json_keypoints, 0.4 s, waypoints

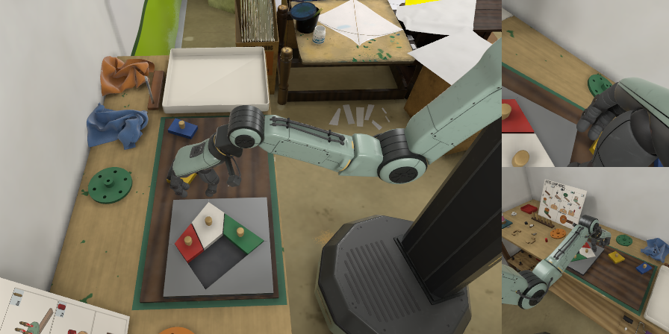R 676 -196 90, 1 0 -100, 91 -41 1, 43, tips 20 25 149, 31 87 150, 8 88 149, -13 48 79. Camera 695 332 876, -17 -57 -80, -96 29 0
{"arm": {"points": [674.8, -195.9, 209.7, 646.7, -183.5, 89.5, 704.6, -209.2, 89.9], "thumb": [19.6, 24.9, 148.7], "index": [30.7, 87.2, 149.7], "middle": [7.8, 87.5, 149.3], "ring": [-13.2, 48.4, 79.4]}}

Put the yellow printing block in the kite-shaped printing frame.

{"arm": {"points": [686.5, -256.5, 209.2, 655.5, -256.5, 89.0, 718.9, -255.3, 89.4], "thumb": [19.3, 25.5, 148.7], "index": [30.7, 86.8, 149.7], "middle": [7.8, 87.6, 149.3], "ring": [-13.2, 48.4, 79.5]}}
